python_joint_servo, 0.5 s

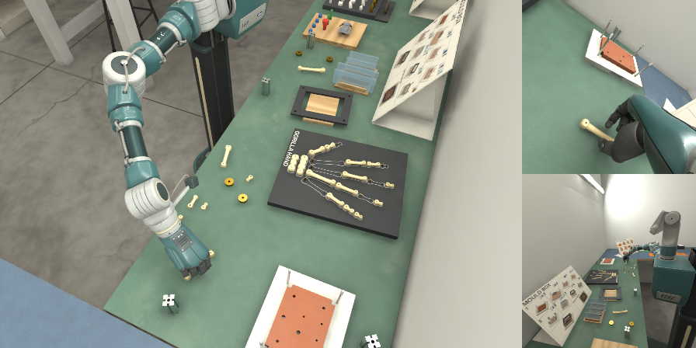R joints 101 81 -120 52 125 -44 -38, 492 -676 26, -1 -1 -100, 100 -8 -1, 10, tips 15 29 124, 15 64 125, 7 44 74, -10 40 66, -22 39 60. Torso joints 656. Base. Camera 844 -867 877, -38 47 -80, 79 62 -1
arm.servo_j([1.755, 1.416, -2.088, 0.909, 2.181, -0.775, -0.663])
arm.gripper.move(0.010)
arm.move_thumb(0.015, 0.029, 0.124)
arm.move_index(0.015, 0.064, 0.125)
arm.move_middle(0.007, 0.044, 0.074)
arm.move_ring(-0.010, 0.040, 0.066)
arm.move_little(-0.022, 0.039, 0.060)
torso.move(0.656)
base.move(0.000, 0.000, 0.000)

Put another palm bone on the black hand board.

arm.servo_j([1.699, 1.408, -2.083, 0.900, 2.234, -0.739, -0.696])
arm.move_middle(0.007, 0.043, 0.073)
arm.move_little(-0.021, 0.040, 0.059)
